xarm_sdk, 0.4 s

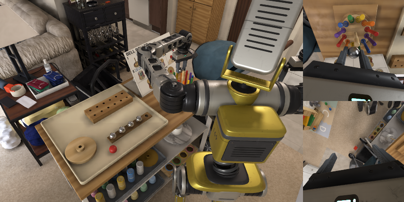R 298 -358 294, 0 0 -100, 0 100 0, 110. L 546 136 186, 0 0 -100, -50 87 0, 35. Base. Camera -483 281 858, 74 2 -67, 3 -100 0
right.set_servo_cartesian([297.7, -358.4, 293.9, -180.0, 0.0, 180.0])
right.set_gripper_position(850)
left.set_servo_cartesian([546.2, 136.3, 186.2, 180.0, 0.1, -150.2])
left.set_gripper_position(268)
base.move(0.0, 0.0, 0.0)

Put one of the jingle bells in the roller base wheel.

left.set_servo_cartesian([546.4, 135.4, 176.0, 180.0, 0.1, -150.2])
left.set_gripper_position(240)
base.move(-0.1, 0.0, 0.0)
